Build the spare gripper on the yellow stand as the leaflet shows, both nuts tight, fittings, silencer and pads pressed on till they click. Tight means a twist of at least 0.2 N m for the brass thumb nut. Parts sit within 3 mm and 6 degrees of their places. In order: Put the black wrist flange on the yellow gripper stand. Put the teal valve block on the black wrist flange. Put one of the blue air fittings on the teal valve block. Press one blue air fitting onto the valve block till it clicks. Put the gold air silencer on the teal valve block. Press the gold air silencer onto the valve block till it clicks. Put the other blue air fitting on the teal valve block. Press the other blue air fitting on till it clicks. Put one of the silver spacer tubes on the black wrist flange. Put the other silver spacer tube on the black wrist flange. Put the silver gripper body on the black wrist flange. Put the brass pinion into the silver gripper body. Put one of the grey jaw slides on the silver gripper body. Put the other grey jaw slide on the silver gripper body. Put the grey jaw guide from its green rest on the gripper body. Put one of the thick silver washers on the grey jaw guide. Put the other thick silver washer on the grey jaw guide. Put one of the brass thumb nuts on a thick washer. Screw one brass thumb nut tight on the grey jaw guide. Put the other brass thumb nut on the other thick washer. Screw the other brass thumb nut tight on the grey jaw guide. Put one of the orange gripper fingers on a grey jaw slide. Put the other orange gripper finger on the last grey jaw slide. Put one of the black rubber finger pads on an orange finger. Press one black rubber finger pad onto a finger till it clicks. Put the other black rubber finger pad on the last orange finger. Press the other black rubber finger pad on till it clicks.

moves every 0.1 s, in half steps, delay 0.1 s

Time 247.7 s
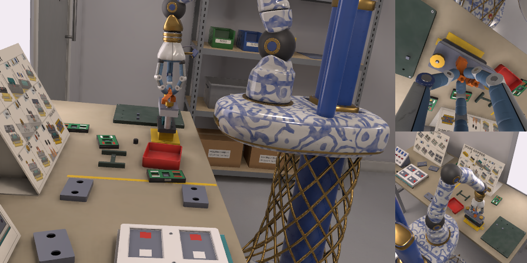C517 R485571592506600494512493401012t500488646i512507647m486508647e535446594

Rt500496500i502502500m498502500
Rt500495500i505503499m496503499
Rt500495501i504502500m497502500
Rt500496501m499501500
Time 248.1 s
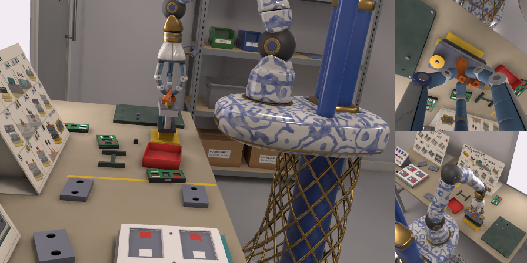C517 R485571592506600494512493401021t500483646i516509646m483510646e535446594

hold
R500488500
R500470500
R492458488503512500500
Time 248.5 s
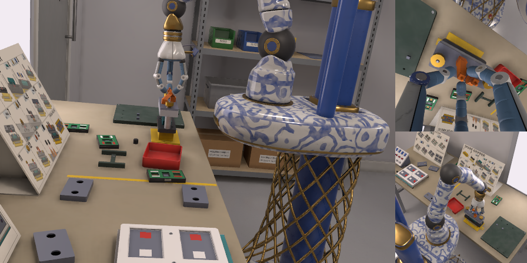C517 R485568592506600494512493401024t500481646i517510647m483510647e537445593

R479456470506538500500
R464470454506562500500
R454492442507580502500
R451526439507576505500
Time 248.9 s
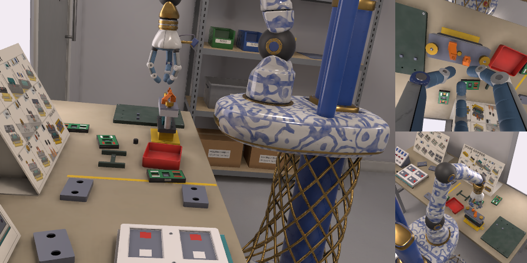C517 R477563581503600498463499407024t500481646i517510647m483510647e537445589

R455558441504558504500e428526494
R463580450503538503500
R468594461500518503500
R475600469499506501500
